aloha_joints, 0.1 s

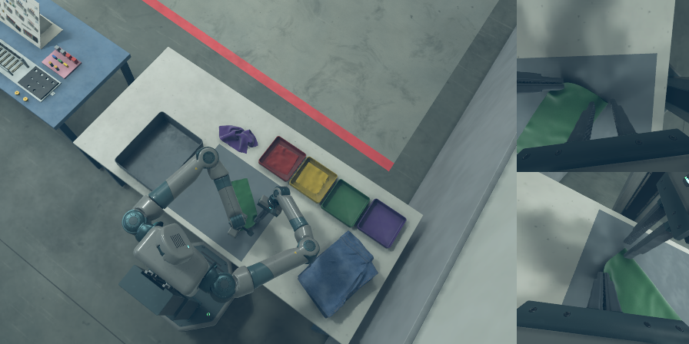R joints 77 34 -99 91 113 -86 -137, 484 -150 823, -56 16 -81, -10 96 26, 2. L joints 94 -4 -115 116 80 -67 39, 379 -97 831, 4 1 -100, -99 -11 -4, 37. Torso joints 703. Base. Camera 24 -355 2976, 30 16 -94, 58 -81 5
[1.644, -0.073, -2.010, 2.033, 1.393, -1.172, 0.677, 0.29, 1.349, 0.591, -1.723, 1.590, 1.973, -1.498, -2.392, 0.02, 0.703, 0.000, 0.000, 0.000]

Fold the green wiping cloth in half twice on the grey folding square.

[1.641, -0.073, -2.010, 2.029, 1.395, -1.171, 0.673, 0.29, 1.348, 0.591, -1.723, 1.589, 1.973, -1.498, -2.392, 0.00, 0.703, 0.000, 0.000, 0.000]
